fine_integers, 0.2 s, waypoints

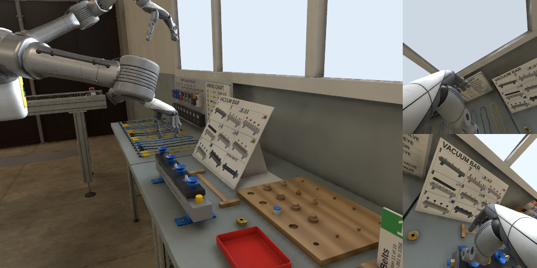R 572 -226 139, 1 0 -100, 79 -62 0, 26, tips 14 21 134, 16 80 135, 7 47 80, -11 43 71. L 674 -29 506, 0 0 -100, -100 0 0, 104, tips 9 10 133, 25 -112 135, 6 -113 135, -11 -113 131. Camera 85 -1242 415, 51 82 -24, 84 -54 -5
57152,-22642,13915,-28235,-13759,-103,2582,1377,2133,13402,1642,7984,13534,709,4685,8045,-1103,4346,7128,67379,-2943,50553,22215,-22211,-43,10370,877,991,13309,2492,-11246,13485,649,-11256,13531,-1138,-11317,13131

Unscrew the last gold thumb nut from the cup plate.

54766,-26540,13913,-29663,-10444,66,2623,1391,2129,13404,1637,7957,13531,709,4690,8060,-1104,4338,7079,67397,-2940,50562,22219,-22209,-11,10370,877,991,13309,2492,-11246,13485,649,-11256,13531,-1138,-11317,13131
